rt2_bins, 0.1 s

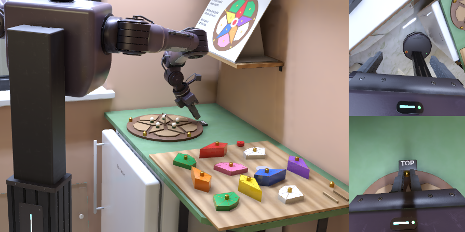R 650 -309 46, 35 -42 -84, -76 -66 1, 14. L 358 217 415, 0 0 -100, 0 -100 0, 110. Base. Camera -1447 -763 755, 92 24 -32, 27 -96 5

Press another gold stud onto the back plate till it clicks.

0 128 128 128 128 128 128 255 128 128 128 128 128 128 0 128 128 128
